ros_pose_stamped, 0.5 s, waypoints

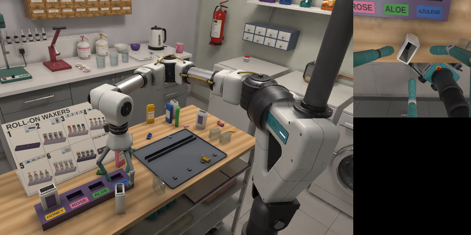R 473 -188 158, 0 0 -100, -99 -10 0, 72, tips 0 -42 200, 37 21 200, -36 21 200. Base. Camera 395 517 811, -13 -86 -49, -99 11 6
pose: {position: {x: 0.4731, y: -0.1875, z: 0.1578}, orientation: {x: -0.742, y: 0.670, z: 0.000, w: 0.001}}
gripper: {position: 0.0717}
thumb: {thumb_x: 0.0000, thumb_y: -0.0425, thumb_z: 0.1996}
index: {index_x: 0.0367, index_y: 0.0209, index_z: 0.1997}
middle: {middle_x: -0.0363, middle_y: 0.0212, middle_z: 0.1996}
base: {forward: 0.0000, left: 0.0000, turn_left: 0.000}

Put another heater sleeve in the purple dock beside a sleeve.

pose: {position: {x: 0.4739, y: -0.1866, z: 0.1364}, orientation: {x: -0.742, y: 0.671, z: 0.001, w: 0.001}}
gripper: {position: 0.0633}
thumb: {thumb_x: 0.0000, thumb_y: -0.0402, thumb_z: 0.1996}
index: {index_x: 0.0355, index_y: 0.0198, index_z: 0.1997}
middle: {middle_x: -0.0353, middle_y: 0.0201, middle_z: 0.1996}
base: {forward: 0.0000, left: 0.0001, turn_left: 0.000}
